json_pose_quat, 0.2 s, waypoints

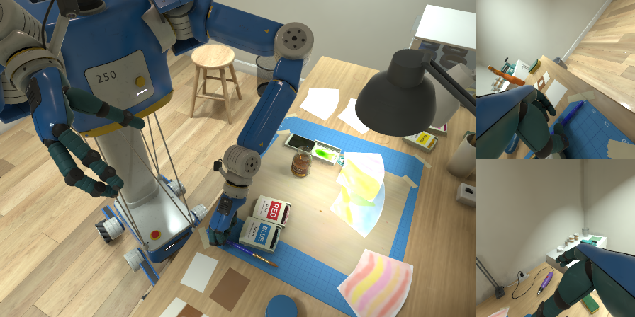R 540 -157 493, 53 54 -66, 73 -68 3, 96, tips 15 -12 123, 21 106 124, 4 106 125. L 516 19 23, 14 5 -99, -32 95 0, 9, tips 18 -30 106, 18 -65 107, 6 -43 74. Camera 861 -236 795, -51 44 -73, 65 76 0
{"right": {"position": [0.540, -0.157, 0.493], "rotation": [0.151, -0.831, -0.370, -0.387], "gripper": 0.096, "thumb": [0.015, -0.012, 0.123], "index": [0.021, 0.106, 0.124], "middle": [0.004, 0.106, 0.125]}, "left": {"position": [0.516, 0.019, 0.023], "rotation": [0.074, -0.160, 0.984, 0.011], "gripper": 0.009, "thumb": [0.018, -0.030, 0.106], "index": [0.018, -0.065, 0.107], "middle": [0.006, -0.043, 0.074]}}

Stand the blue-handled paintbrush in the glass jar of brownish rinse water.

{"left": {"position": [0.518, 0.014, 0.006], "rotation": [0.076, -0.172, 0.982, 0.012], "gripper": 0.010, "thumb": [0.018, -0.029, 0.107], "index": [0.018, -0.064, 0.107], "middle": [0.006, -0.044, 0.074]}}
